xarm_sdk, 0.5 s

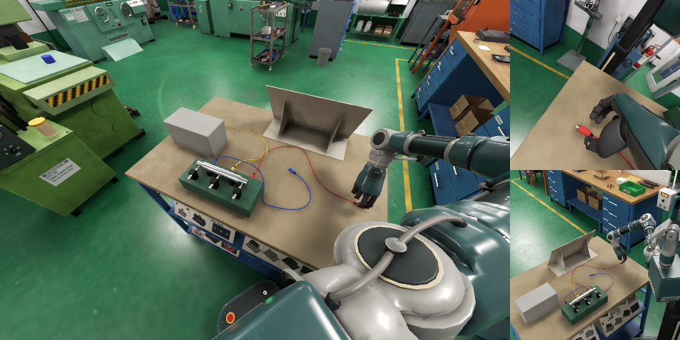R 173 -544 50, -10 -7 -99, -48 87 -2, 31, tips 15 24 124, 23 70 125, 6 69 126, -10 40 66, -21 39 59. Base. Head -30 52. Camera 116 -44 617, 53 -30 -79, -50 -87 0
arm.set_servo_cartesian([173.2, -543.7, 50.4, -179.1, -7.1, -151.1])
arm.set_gripper_position(273)
arm.move_thumb(14.7, 23.8, 124.2)
arm.move_index(23.4, 70.0, 125.0)
arm.move_middle(5.7, 69.3, 125.6)
arm.move_ring(-10.0, 40.4, 65.7)
arm.move_little(-21.4, 38.9, 59.5)
base.move(0.0, 0.0, 0.0)
head.move(-29.9, 52.1)

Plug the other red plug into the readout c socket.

arm.set_servo_cartesian([172.4, -543.8, 36.7, -178.8, -6.8, -149.6])
arm.set_gripper_position(276)
arm.move_thumb(14.6, 24.0, 124.2)
arm.move_index(23.4, 70.1, 125.0)
arm.move_middle(5.7, 69.2, 125.2)
arm.move_ring(-10.1, 40.5, 65.2)
arm.move_little(-21.0, 39.4, 59.1)
head.move(-29.8, 52.0)
